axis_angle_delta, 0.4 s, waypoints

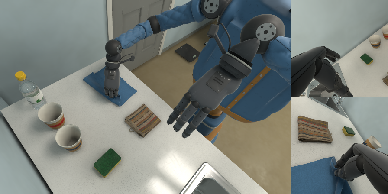R 460 -379 45, 0 0 -100, 72 70 0, 0, tips 15 38 124, 24 52 125, 6 52 125, -13 48 121. L 497 -28 388, 0 0 -100, -100 0 0, 96, tips 17 13 122, 29 -106 123, 6 -107 125, -18 -107 121. Camera 773 19 758, -48 -33 -82, -71 70 13

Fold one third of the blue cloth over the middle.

right position: 2.1 1.7 -0.6; rotation: 0.66 0.53 -0.53 0.9; thumb: 0.6 3.4 -1.6; index: -0.2 -2.2 -1.0; middle: 0.0 -1.0 -0.5; ring: 0.0 0.0 0.0
left position: 0.0 0.0 0.0; rotation: -0.73 -0.68 -0.02 0.1
